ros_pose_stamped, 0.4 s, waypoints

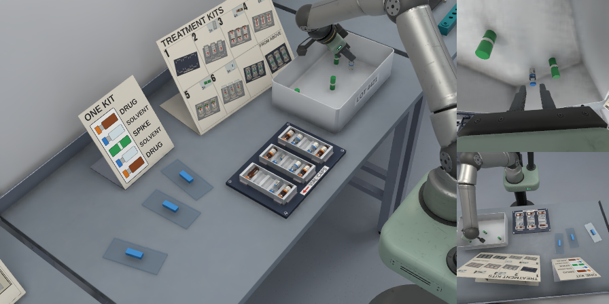R 551 -325 73, -31 -55 -78, 87 -49 -1, 28. Camera -238 1083 1312, 48 -50 -72, -77 -64 -6
pose: {position: {x: 0.5510, y: -0.3247, z: 0.0729}, orientation: {x: 0.812, y: 0.479, z: -0.289, w: 0.167}}
gripper: {position: 0.0277}

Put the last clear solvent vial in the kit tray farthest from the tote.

pose: {position: {x: 0.5510, y: -0.3247, z: 0.0709}, orientation: {x: 0.811, y: 0.479, z: -0.288, w: 0.171}}
